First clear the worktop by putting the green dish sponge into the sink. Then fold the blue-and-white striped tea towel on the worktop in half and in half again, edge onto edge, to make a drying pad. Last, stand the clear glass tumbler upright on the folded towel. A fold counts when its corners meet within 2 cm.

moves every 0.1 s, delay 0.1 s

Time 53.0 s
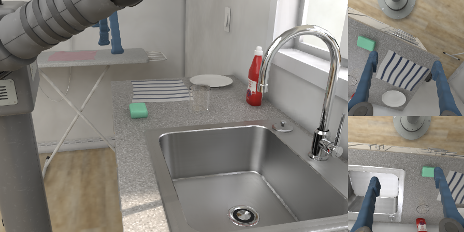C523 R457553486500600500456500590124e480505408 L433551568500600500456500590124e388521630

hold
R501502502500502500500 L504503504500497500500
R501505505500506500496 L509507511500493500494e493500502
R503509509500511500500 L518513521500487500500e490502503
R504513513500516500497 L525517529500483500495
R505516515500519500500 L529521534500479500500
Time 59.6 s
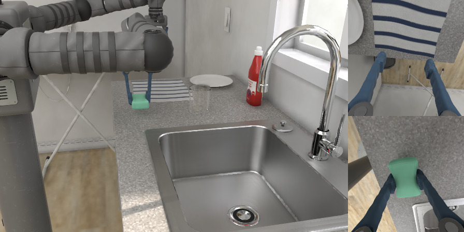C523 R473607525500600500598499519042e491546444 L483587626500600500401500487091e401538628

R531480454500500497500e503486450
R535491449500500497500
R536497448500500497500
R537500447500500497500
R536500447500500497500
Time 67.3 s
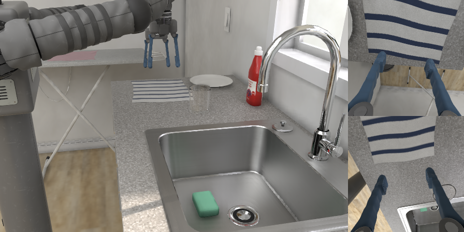C523 R492586562500600500599500514090e476528478 L483603627500600500401500487091e400545629

R494551521501500500500
R499549508
R501540502
R501523501 L500500500
R501511500
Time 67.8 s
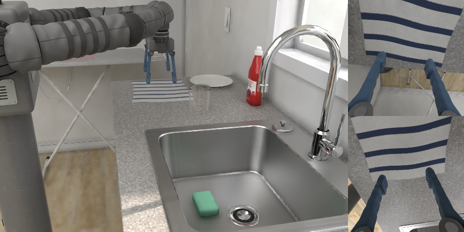C523 R490604569500600500599500513090e470539489 L483606627500600500401500487091e399548629

hold
hold
hold
R500511499 L500511499500499500500
R501522499500499500500 L499522498
R501528499 L499528498500498500500
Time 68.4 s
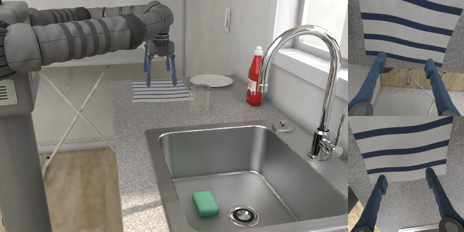C523 R490606569500600500599500514090e471541488 L483607627500600500401500487091e399548629

R502525499500498500500 L499525499
R500519499 L499519499
R501515499 L499515499
R500513500e499512500 L500514500
R500512500 L500512500
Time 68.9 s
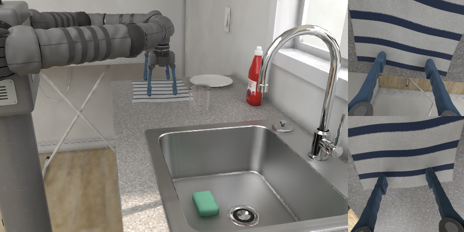C523 R491617569500600500599500516090e471547488 L482617626500600500401500485091e399553629

R500509500 L500509500
hold
L500502500500500500497
L500502500500500500496
L500502500500500500508
hold
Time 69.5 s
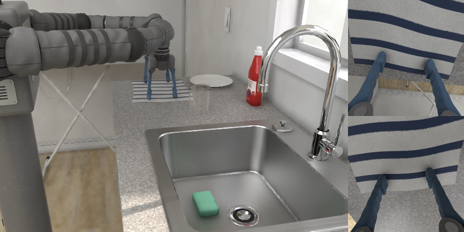C523 R491620569500600500599500516090e471550488 L482620626500600500401500485091e399554629

hold
hold
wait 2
R500501499500500500490 L499502500500500500490
R500501499500500500490 L499502499500500500490
R501501498500500500490 L500502499500500500490
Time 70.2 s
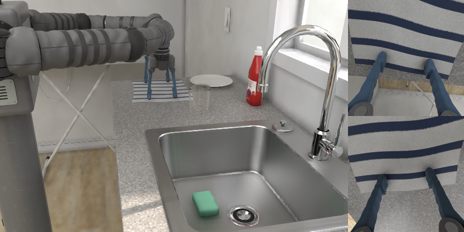C523 R491620569500600500599500516090e471550488 L482620626500600500401500485089e399554629

R501501498500500500490 L500502498500500500490
R501501498500500500490 L500502498500500500490
R500501498500500500490 L500502498500500500490
R500502498500500500490 L500503498500500500490
R500502498499500500490 L500503498500500500490
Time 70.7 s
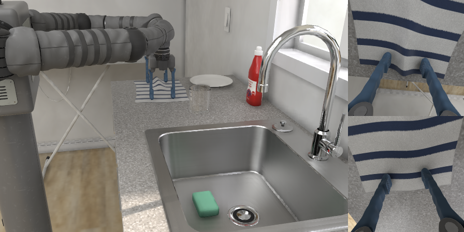C523 R491619568500600501599500516071e471550487 L482619625500600500401500485068e399554629

R501502498499500500490 L500503498500500500490
R500503498500500500490 L500503499500500500490
R500503498500500500490 L500504499500500500490
R500504498500500500490 L500504498500500501490
R501504498500500500490 L500505498500500501490
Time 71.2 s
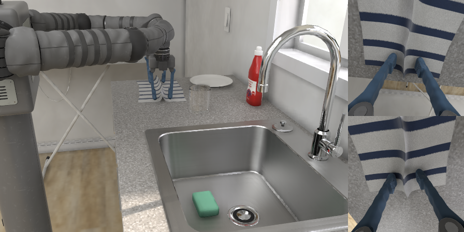C523 R491619567500600500599500516043e472550486 L483619624500600500401500485041e399554629

R501504498500500500490 L500505498500500500490
R501504498500500500490 L500505499500500500490
R501502499500500500490 L499503500500500500490
R501495500500500500490 L499495500500500501490
R501485500500500500490 L499486500500500500490
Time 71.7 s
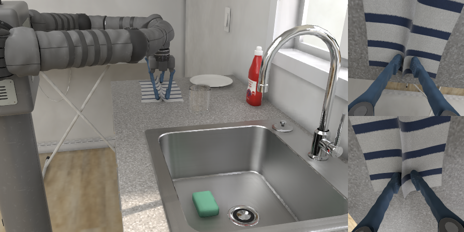C523 R491620567500600500599500516022e473550485 L483620624500600500401500485020e399554628

R500477500500500500485 L500477500500500500493
R499472500 L500472500500500500490
R500468500 L500468500
R500462500 L500462501
R500455500 L500455501e503481500
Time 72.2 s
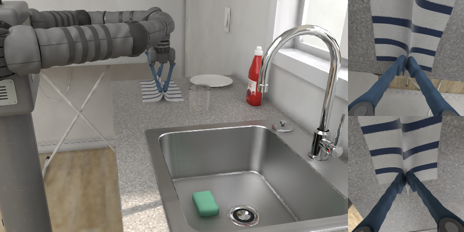C523 R491611567500600500599500516002e473545485 L483611624500600500401500485002e399550629

R500451500 L500451500
R499448500 L500448499
R499449500 L500449500
R500455500 L500455500
R500465500 L500465500
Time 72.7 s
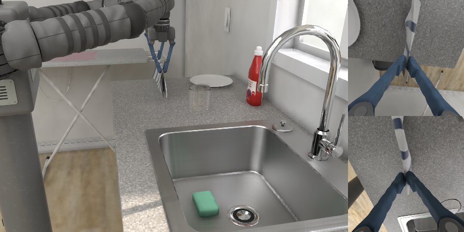C523 R491592567500600501599500516002e471531486 L483592624500600500401500485002e400540628

R501479500 L500479500
hold
R500498500
hold
hold
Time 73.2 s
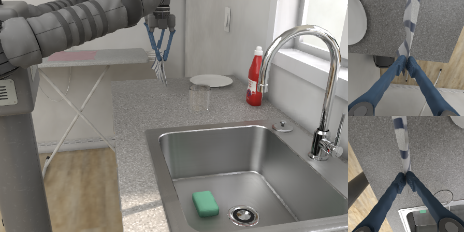C523 R491580567500600500599500516002e469525487 L482581624500600500401500485002e401534627

hold
hold
hold
hold
hold
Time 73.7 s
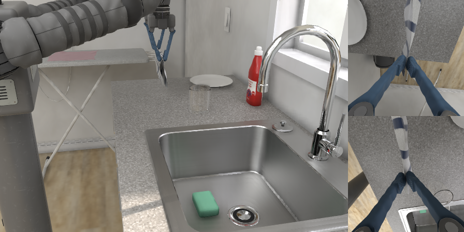C523 R491580567500600500599500516002e469525487 L483581624500600500401500485002e401535627

hold
hold
hold
hold
hold
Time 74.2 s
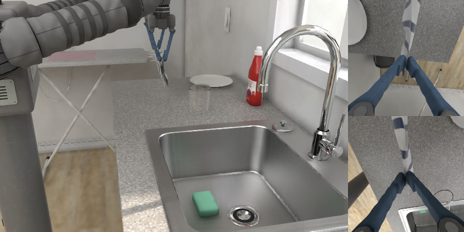C523 R491581567500600500599500516002e469525487 L483581624500600500401500485002e401535627

hold
hold
hold
hold
hold
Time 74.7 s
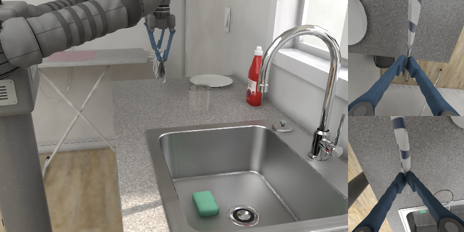C523 R491581567500600500599500516002e469525487 L483581624500600500401500485002e401534627

hold
hold
hold
hold
hold
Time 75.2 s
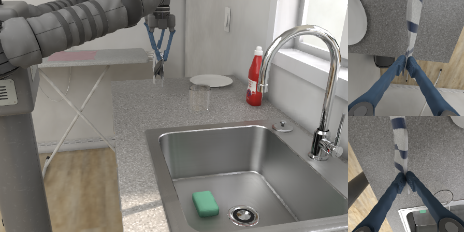C523 R491581567500600500599500516002e469525487 L483581624500600500401500485002e401534627

hold
hold
hold
hold
hold
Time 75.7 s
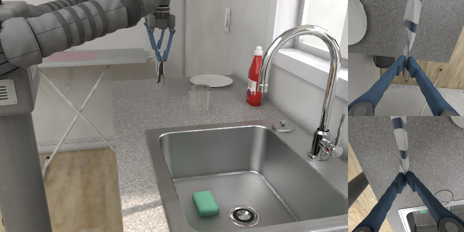C523 R491581567500600500599500516002e469525487 L483581624500600500401500485002e401535628

hold
hold
hold
hold
hold
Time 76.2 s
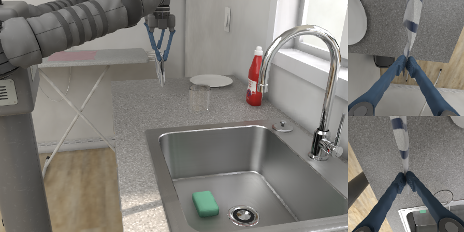C523 R491581567500600500599500516002e469525487 L483581624500600500401500485002e401535627

hold
hold
hold
hold
hold
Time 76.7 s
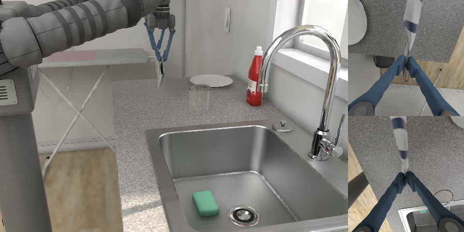C523 R491581567500600500599500516002e469525487 L483581624500600500401500485002e401535627

hold
hold
hold
hold
hold
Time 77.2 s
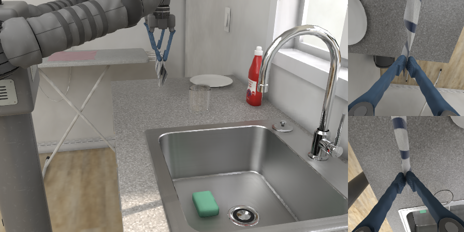C523 R491581567500600500599500516002e469525487 L483581624500600500401500485002e401535627

hold
hold
hold
hold
hold
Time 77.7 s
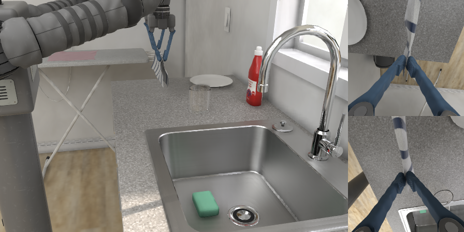C523 R491581567500600500599500516002e469525487 L483581624500600500401500485002e401535627

hold
hold
hold
hold
hold
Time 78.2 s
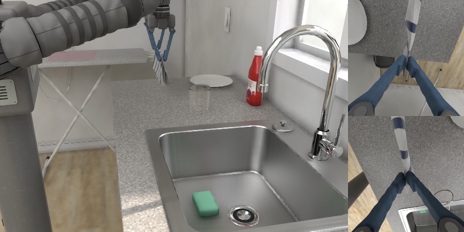C523 R491581567500600500599500516002e469525487 L483581624500600500401500485002e401535627

hold
hold
hold
hold
hold
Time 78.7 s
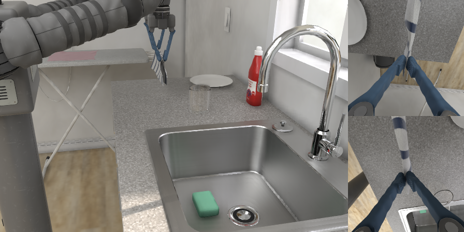C523 R491581567500600500599500516002e469525487 L483581624500600500401500485002e401535627

hold
hold
hold
hold
hold
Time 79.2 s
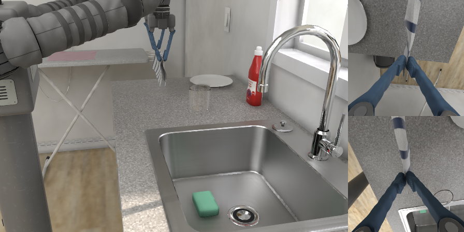C523 R491581567500600500599500516002e469525487 L483581624500600500401500485002e401535627

hold
hold
hold
hold
hold
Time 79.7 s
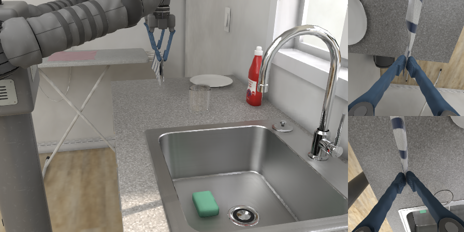C523 R491581567500600500599500516002e469525487 L483581624500600500401500485002e401535627

hold
hold
hold
hold
hold
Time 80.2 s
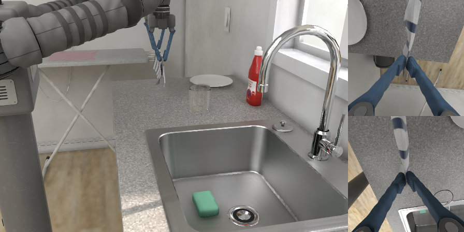C523 R491581567500600500599500516002e469525487 L483581624500600500401500485002e401535627

hold
hold
hold
hold
hold
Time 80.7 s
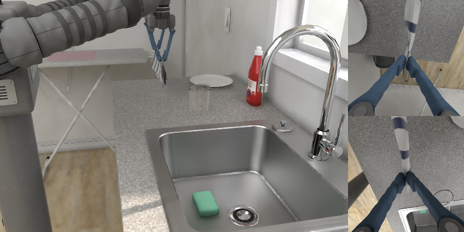C523 R491581567500600500599500516002e469525487 L483581624500600500401500485002e401535627

hold
hold
hold
hold
hold
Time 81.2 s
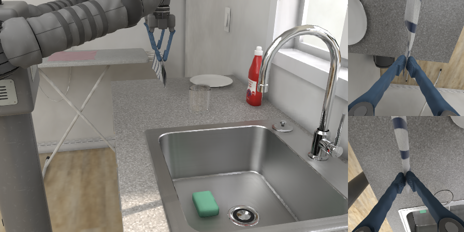C523 R491581567500600500599500516002e469525487 L483581624500600500401500485002e401535627

hold
hold
hold
hold
hold
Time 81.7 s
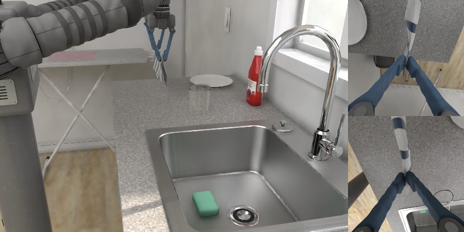C523 R491581567500600500599500516002e469525487 L483581624500600500401500485002e401535627

hold
hold
hold
hold
hold
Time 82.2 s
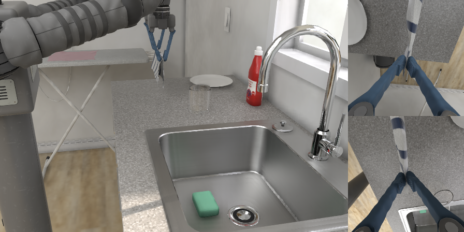C523 R491581567500600500599500516002e469525487 L483581624500600500401500485002e401535627

hold
hold
hold
hold
hold
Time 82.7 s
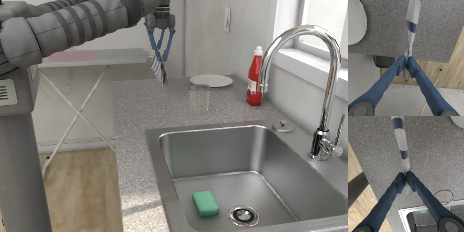C523 R491580567500600500599500516002e469525487 L483581624500600500401500485002e401535627

hold
hold
hold
hold
hold
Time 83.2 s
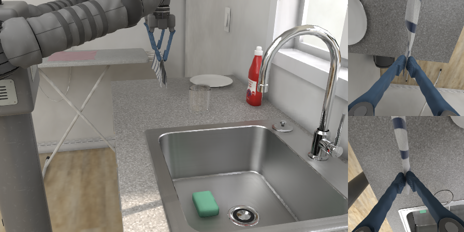C523 R491581567500600500599500516002e469525487 L483581624500600500401500485002e401535627

hold
hold
hold
hold
hold
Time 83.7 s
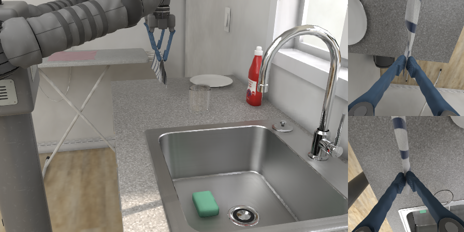C523 R491581567500600500599500516002e469525487 L483581624500600500401500485002e401535627

hold
hold
hold
hold
hold
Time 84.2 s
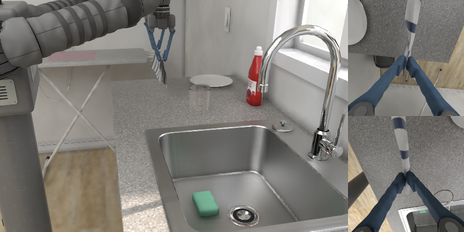C523 R491581567500600500599500516002e469525487 L483581624500600500401500485002e401535627

hold
hold
hold
R499500500500505500500 L500500500500496500500
R498500501500510500500 L500500500500492500500
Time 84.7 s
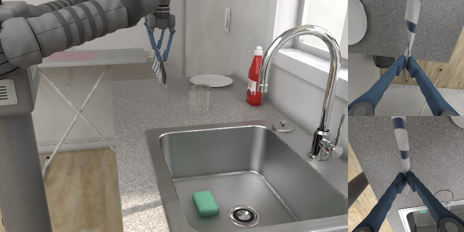C523 R491581567500600500599500516002e469525487 L483581624500600500401500485002e401535627

R497500502500516500500 L499500500500486500500
R496500502500519500500 L499500500500483500500
R495500502500521500500 L499500500500480500500
R495500502500522500500e499505502 L499500500500479500500
R495500502500523500500 L499500500500479500500
